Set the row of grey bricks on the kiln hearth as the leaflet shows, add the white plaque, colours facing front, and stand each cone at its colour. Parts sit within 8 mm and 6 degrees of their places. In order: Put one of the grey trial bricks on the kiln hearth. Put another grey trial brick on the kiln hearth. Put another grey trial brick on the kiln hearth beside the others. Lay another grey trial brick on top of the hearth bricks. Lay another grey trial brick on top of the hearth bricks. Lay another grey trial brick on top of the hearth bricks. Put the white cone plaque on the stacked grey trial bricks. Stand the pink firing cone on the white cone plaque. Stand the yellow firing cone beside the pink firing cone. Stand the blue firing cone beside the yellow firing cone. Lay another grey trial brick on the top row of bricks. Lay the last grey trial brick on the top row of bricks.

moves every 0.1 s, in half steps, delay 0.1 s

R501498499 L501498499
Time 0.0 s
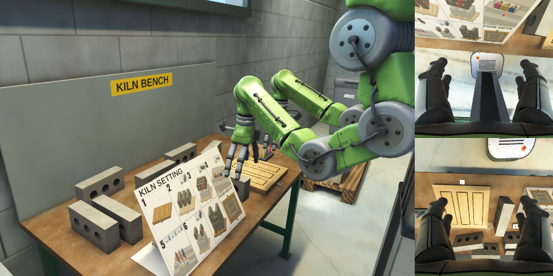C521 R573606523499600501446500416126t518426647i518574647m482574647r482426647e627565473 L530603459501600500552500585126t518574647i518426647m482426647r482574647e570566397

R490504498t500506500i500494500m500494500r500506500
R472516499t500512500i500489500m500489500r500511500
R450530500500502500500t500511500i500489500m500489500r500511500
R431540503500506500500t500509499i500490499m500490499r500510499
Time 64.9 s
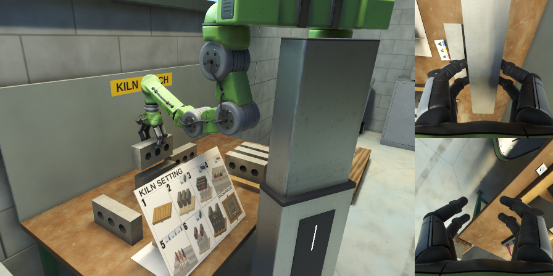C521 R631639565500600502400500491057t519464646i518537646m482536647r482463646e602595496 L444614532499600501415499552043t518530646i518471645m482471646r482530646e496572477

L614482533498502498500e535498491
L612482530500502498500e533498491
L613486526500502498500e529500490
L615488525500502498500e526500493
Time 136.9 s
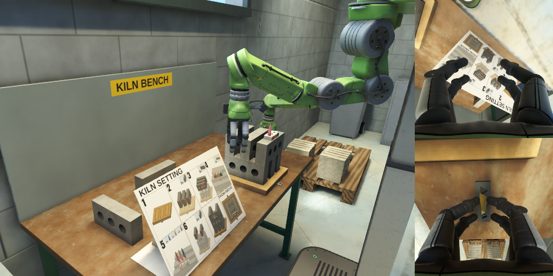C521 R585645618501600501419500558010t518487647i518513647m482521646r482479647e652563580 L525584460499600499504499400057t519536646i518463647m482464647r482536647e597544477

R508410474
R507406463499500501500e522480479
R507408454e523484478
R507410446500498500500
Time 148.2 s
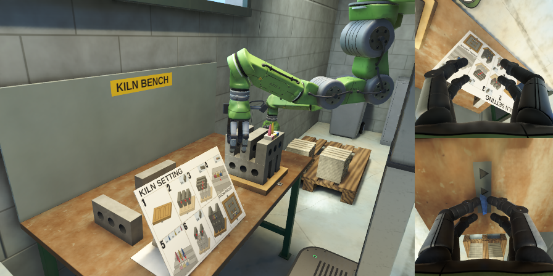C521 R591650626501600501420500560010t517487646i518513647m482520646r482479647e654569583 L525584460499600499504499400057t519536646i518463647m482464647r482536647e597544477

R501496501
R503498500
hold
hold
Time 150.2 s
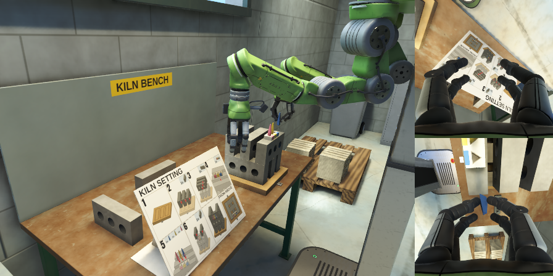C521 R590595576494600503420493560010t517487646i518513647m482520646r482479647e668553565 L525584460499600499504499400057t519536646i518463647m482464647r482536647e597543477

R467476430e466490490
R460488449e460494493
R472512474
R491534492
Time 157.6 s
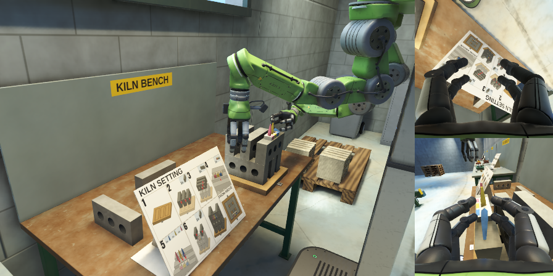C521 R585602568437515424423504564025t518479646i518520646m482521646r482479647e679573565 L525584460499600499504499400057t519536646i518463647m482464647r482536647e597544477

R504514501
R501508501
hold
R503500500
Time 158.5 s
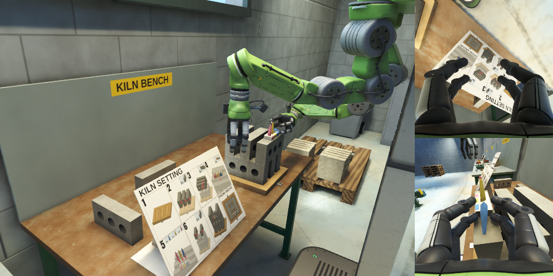C521 R585605568437515424423505564025t518479646i518520646m482516647r482484647e679573566 L525584460499600499504499400057t519536646i518463647m482464647r482536647e597544477

hold
Rm500498500
Rm500496499r500503499
Rm500495499r500504499
Rm500495499r500505498
Rm500494498r500506498
hold
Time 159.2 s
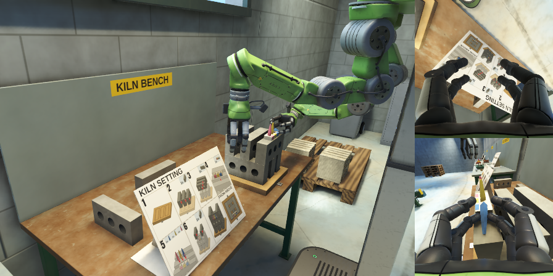C521 R585605568437515424423505564025t518479646i518520646m482513647r482486647e679573566 L525584460499600499504499400057t519536646i518463647m482464647r482536647e597543477

hold
R503498500
R503494500
R503490500
R503488500
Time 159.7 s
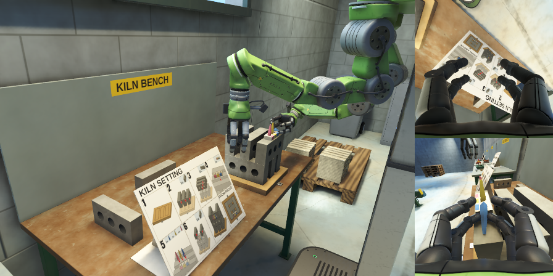C521 R585605568437515424423505564025t518479646i518520646m482513647r482486647e679573565 L525584460499600499504499400057t519536646i518463647m482464647r482536647e597543477

R503486500
R501484499
R501488499
R503492500
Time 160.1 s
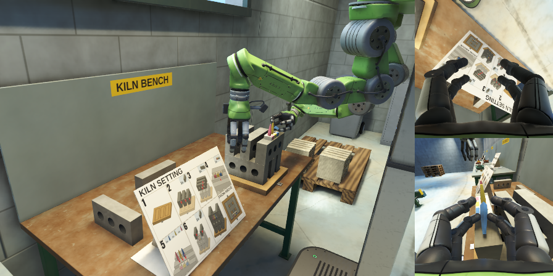C521 R585602568437515424423505564025t518479646i518520646m482513647r482486647e680572565 L525584460499600499504499400057t519536646i518463647m482464647r482536647e597543477

hold
hold
hold
R501494501503502500500
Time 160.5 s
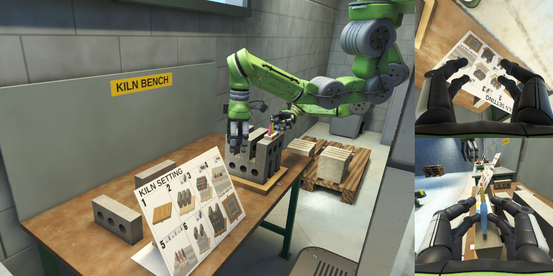C521 R585601568437515424423505564025t518479646i518520646m482513647r482486647e680572565 L525584460499600499504499400057t519536646i518463647m482464647r482536647e597543477

R503490503504502498500
R504488501506502497500
R503486500507502496500
R503486500507502496500
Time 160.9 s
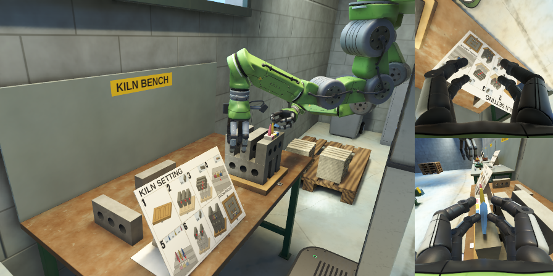C521 R585599568436520425425504566025t518479646i518520646m482513647r482486647e681571564 L525584460499600499504499400057t519536646i518463647m482464647r482536647e597543477

R503486500508502500500
R504486498514500505500
R504484498520498508500
R504484498523496511500
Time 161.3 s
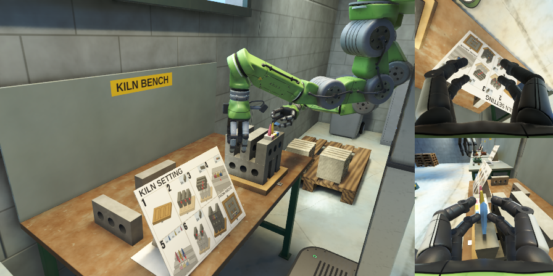C521 R585597568436526428425496566025t518479646i518520646m482513647r482486647e683570562 L525584460499600499504499400057t519536646i518463647m482464647r482536647e597543477

R504484496524496512500
R504486496526496513500
R506486497527494515500
R506486497527492515500
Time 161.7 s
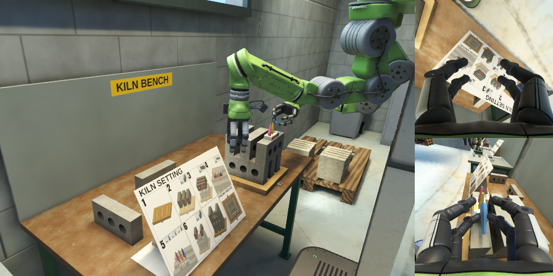C521 R585594568435534432424476560025t518479646i518520646m482513647r482486647e685570560 L525584460499600499504499400057t519536646i518463647m482464647r482536647e597544477

R507486496530492515500
R505488494532490516500
R505488494533488517500
R505490494535488519500
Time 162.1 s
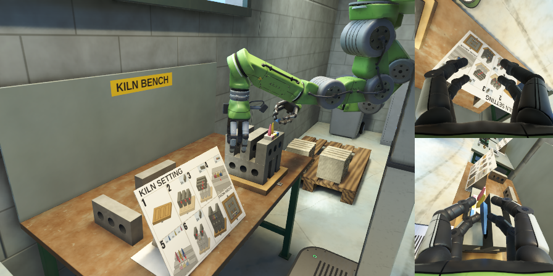C521 R586591567436541436424455547025t518479646i518520646m482513647r482486647e687569559 L525584460499600499504499400057t519536646i518463647m482464647r482536647e597544477

R507492496536486520500
R507492496537484519500
R504494496537484519500
R504494496539482520500
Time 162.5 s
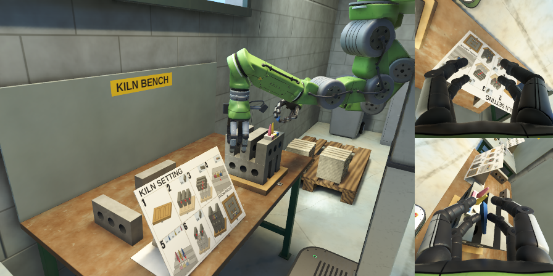C521 R587590566436549441427436526025t518479646i518520646m482513647r482486647e689570558 L525584460499600499504499400057t519536646i518463647m482464647r482536647e597544477

R505496494539480520500
R505496494540478518500
R504498496540476518500
R503498497540476518500
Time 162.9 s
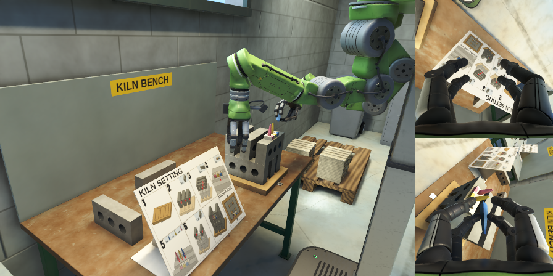C521 R587589564437556446436423494025t518479646i518520646m482513647r482486647e690570558 L525584460499600499504499400057t519536646i518463647m482464647r482536647e597544477

R503500497540474518500
R501500496540472518500
R501500496540472518500
R503502497539472517500
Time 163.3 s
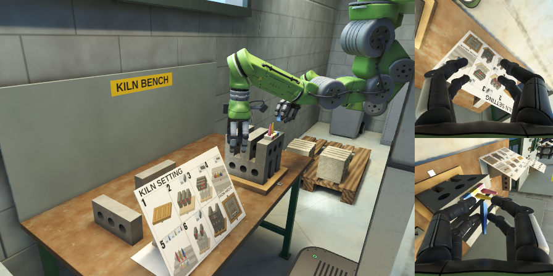C521 R587590564439563452452422460025t518479646i518520646m482513647r482486647e691571558 L525584460499600499504499400057t519536646i518463647m482464647r482536647e597544477

R503502497537472516500
R501502499539470514500
R500502500539470514500
R499504499537470513500
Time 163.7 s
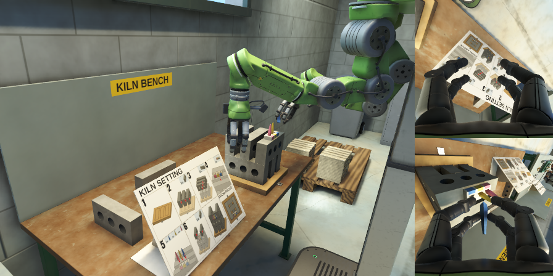C521 R587591563441570459475436427025t518479646i518520646m482513647r482486647e690572560 L525584460499600499504499400057t519536646i518463647m482464647r482536647e597544477

R500506497534472513500
R500506497533472512500
R500504500533472509500
R500504500531472507500
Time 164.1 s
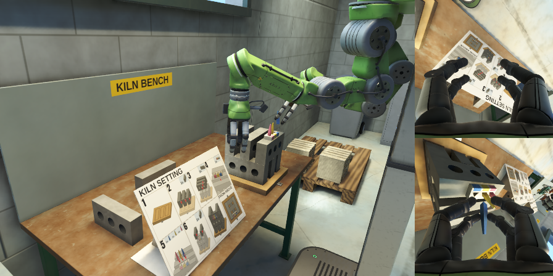C521 R587593563443575465498456410025t518479646i518520646m482513647r482486647e689573561 L525584460499600499504499400057t519536646i518463647m482464647r482536647e597544477

R497504500529472508500
R497504500529474508500
R497506500527474506500
R499506499524476506500
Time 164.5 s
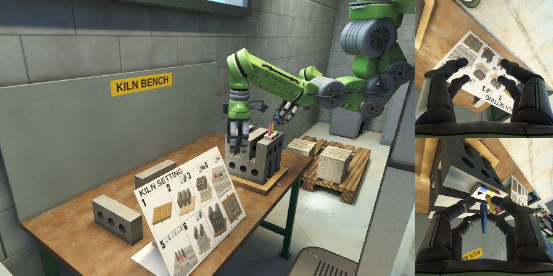C521 R586594563446579470518476405025t518479646i518520646m482513647r482486647e687574562 L525584460499600499504499400057t519536646i518463647m482464647r482536647e597544477

R499504499523478505500
R500504500521478504500
R500504500520480502500
R499504501518482501500
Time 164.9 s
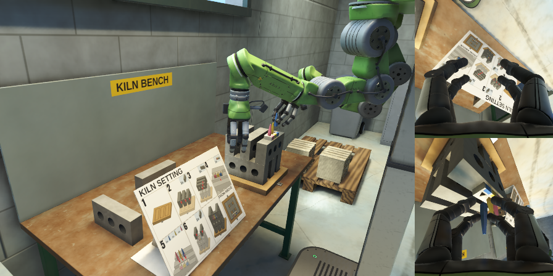C521 R585596563448581474533490406025t518479646i518520646m482513647r482486647e686575562 L525584460499600499504499400057t519536646i518463647m482464647r482536647e597544477

R500504500516484501500
R501506499510490501500
R501506499
R501506499
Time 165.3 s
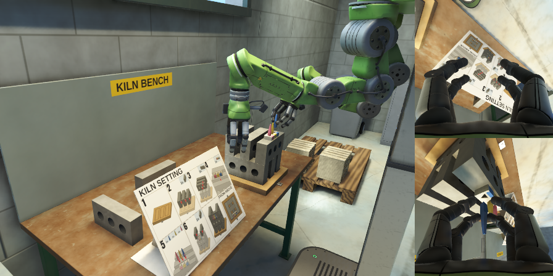C521 R585597563450583477541499409025t518479646i518520646m482513647r482486647e684575563 L525584460499600499504499400057t519536646i518463647m482464647r482536647e597544477

R501506499
R503504500
R503504500
R503504500
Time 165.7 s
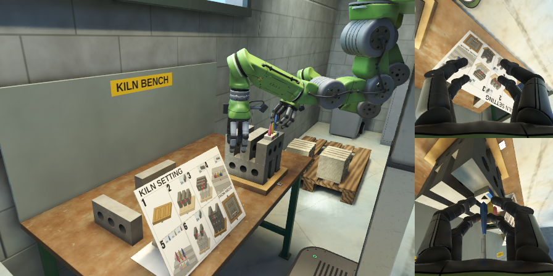C521 R585598563450583477541499409025t518479646i518520646m482513647r482486647e685576563 L525584460499600499504499400057t519536646i518463647m482464647r482536647e597544477

R504504498
hold
hold
hold
R501504499
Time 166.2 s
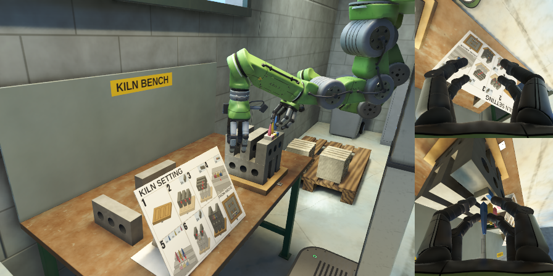C521 R585599562450583477541499409025t518479646i518520646m482513647r482486647e685576563 L525584460499600499504499400057t519536646i518463647m482464647r482536647e597544477

R501510496
R501510496500498497500
R501508499
R500504500500500500500
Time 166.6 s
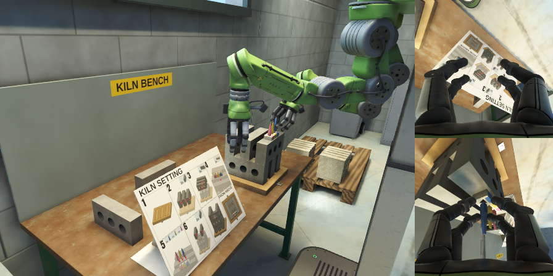C521 R584601562451584476542499409025t518479646i518520646m482513647r482486647e685576563 L525584460499600499504499400057t519536646i518463647m482464647r482536647e597544477

hold
R503500500
hold
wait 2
R503502500
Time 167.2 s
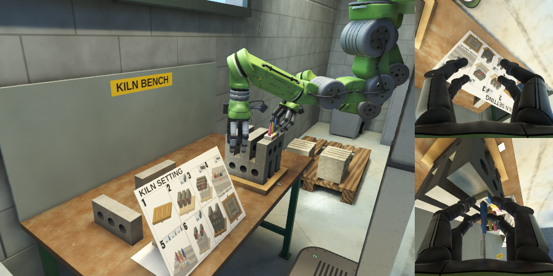C521 R584602562451584476542499409025t518479646i518520646m482513647r482486647e685576563 L525584460499600499504499400057t519536646i518463647m482464647r482536647e597544477

R501504501
R501506501
R504508501
R504510501
